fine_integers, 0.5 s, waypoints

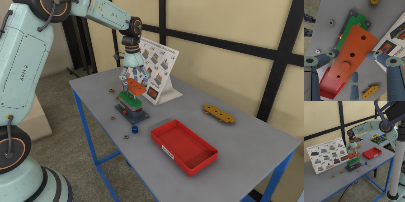R 471 261 165, 0 0 -100, 99 13 0, 67, tips 0 -47 146, 33 20 146, -33 20 146. Base. Camera 185 -496 568, 37 76 -53, 89 -46 -4
47050,26119,16461,20715,23599,31,6672,0,-4719,14644,3302,1970,14613,-3290,1987,14610,0,0,0

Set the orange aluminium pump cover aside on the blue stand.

59714,16827,9643,20620,23502,156,5215,0,-3357,14444,3079,1144,14455,-3080,1157,14454,-16,-14,0
